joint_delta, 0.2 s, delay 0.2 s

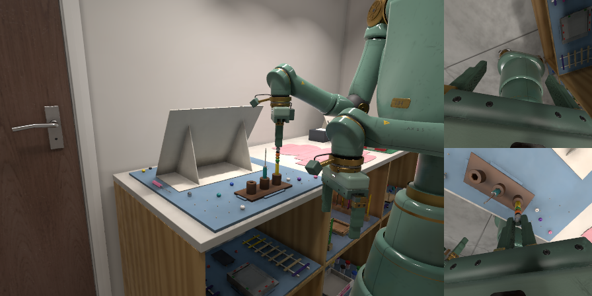R joints 12 -1 -5 105 114 156 -50, 387 -208 964, -1 1 -100, -19 -98 -1, 13. L joints 5 0 -27 91 40 -115 65, 334 100 848, 0 0 -100, 0 -100 0, 110. Torso joints 496. Base. Camera 657 617 1142, -9 -97 -23, -100 9 0

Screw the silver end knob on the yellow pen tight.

R500500500500500500500515 B500500500
